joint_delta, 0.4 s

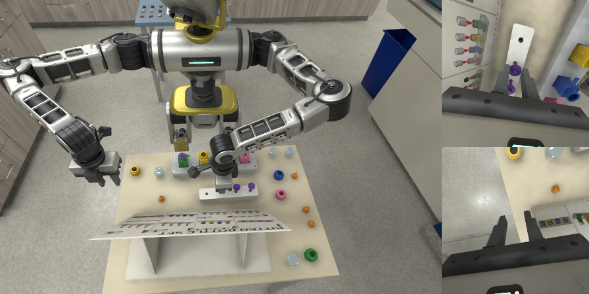R joints 98 65 -98 114 -87 88 -133, 397 -283 985, 0 0 -100, -2 100 0, 34. L joints 99 21 -112 104 -86 70 -8, 395 48 917, 0 0 -100, -100 -2 0, 22. Torso joints 432. Base. Camera 747 8 1614, -59 6 -81, 7 100 2

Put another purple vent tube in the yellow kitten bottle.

L507500501501507502499478 B500500500
